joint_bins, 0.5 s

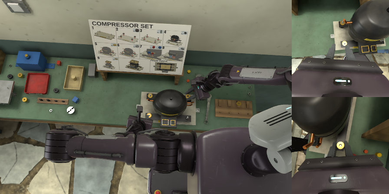R joints 76 8 -128 73 -23 14 -123, 432 75 73, -12 48 -87, 97 24 0, 24. L joints 21 90 -98 127 25 -29 -113, 292 305 130, 56 -10 -82, -17 -98 0, 32. Torso joints 939. Base. Camera -15 275 1339, 32 2 -95, 5 -100 0

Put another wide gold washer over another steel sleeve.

119 130 137 121 120 126 117 52 128 127 128 127 128 128 128 75 129 128 128 128
